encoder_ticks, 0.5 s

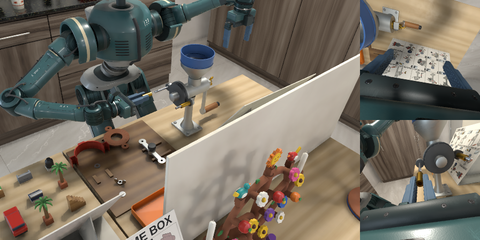R joints 17 63 -31 122 -32 49 -85, 345 -106 974, 0 100 -1, 100 0 0, 14. L joints 128 47 -97 88 116 -111 44, 440 264 1150, 0 0 -100, 0 100 0, 110. Torso joints 330. Base. Camera 1192 -697 1682, -58 54 -62, 64 77 7
2240,2767,1695,3431,1682,2600,1086,14,3503,2587,942,3050,3365,782,2550,110,330,0,0,2048

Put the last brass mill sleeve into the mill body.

2253,2749,1678,3439,1661,2581,1100,9,3503,2587,942,3050,3364,782,2550,110,330,0,0,2048
